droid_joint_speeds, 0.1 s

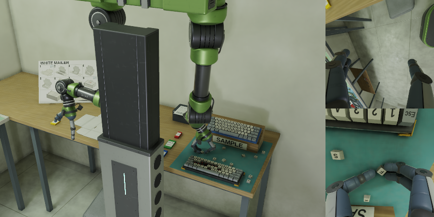R joints -29 5 60 -38 -83 -59, 409 -115 802, 0 0 -100, -17 99 0, 18, tips 0 -18 128, 12 17 130, -12 18 130. L joints 91 -14 112 -13 -115 -18, 47 524 976, -4 36 -93, -27 -90 -33, 126, tips 0 75 145, 12 -74 147, -12 -74 147. Torso joints 833. Base. Camera -1126 -686 1933, 78 42 -47, 47 -88 0

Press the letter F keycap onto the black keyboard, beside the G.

[0.00, 0.00, 0.00, 0.00, 0.00, 0.00, 0.92, 0.000, 0.016, -0.003, 0.000, 0.000, 0.000, 0.000, 0.000, 0.000, 0.00, 0.00, 0.00, 0.00, 0.00, 0.00, 0.00, 0.000, 0.000, 0.000, 0.000, 0.000, 0.000, 0.000, 0.000, 0.000, 0.000, 0.000, 0.000, 0.00]
